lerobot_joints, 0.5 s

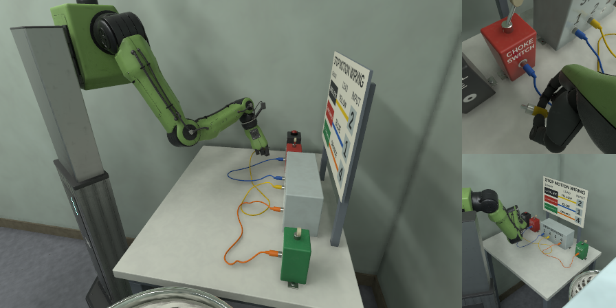R joints 11 21 91 -92 124, 510 -359 919, 49 18 -85, -40 -83 -40, 1, tips 17 34 106, 19 57 108, 6 44 63, -10 43 56. Torso joints 854. Base. Camera -275 -969 1406, 62 64 -45, 71 -70 -2
{"j1.pos": 11.2, "j2.pos": 20.8, "j3.pos": 90.7, "j4.pos": -92.1, "j5.pos": 124.4, "grip.pos": 2, "thumb_x.pos": 16.7, "thumb_y.pos": 34.0, "thumb_z.pos": 106.3, "index_x.pos": 19.3, "index_y.pos": 56.7, "index_z.pos": 108.1, "middle_x.pos": 6.5, "middle_y.pos": 44.3, "middle_z.pos": 63.1, "ring_x.pos": -10.0, "ring_y.pos": 42.7, "ring_z.pos": 55.7, "t1.pos": 854.0, "forward.pos": 0.0, "left.pos": 0.0, "turn_left.pos": 0.0}

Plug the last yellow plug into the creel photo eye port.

{"j1.pos": 21.2, "j2.pos": 17.0, "j3.pos": 78.0, "j4.pos": -96.1, "j5.pos": 135.6, "grip.pos": 0, "thumb_x.pos": 18.7, "thumb_y.pos": 44.1, "thumb_z.pos": 101.1, "index_x.pos": 21.0, "index_y.pos": 45.9, "index_z.pos": 101.8, "middle_x.pos": 6.5, "middle_y.pos": 43.8, "middle_z.pos": 63.5, "ring_x.pos": -9.9, "ring_y.pos": 41.9, "ring_z.pos": 56.1, "t1.pos": 854.0, "forward.pos": 0.0, "left.pos": 0.0, "turn_left.pos": 0.0}
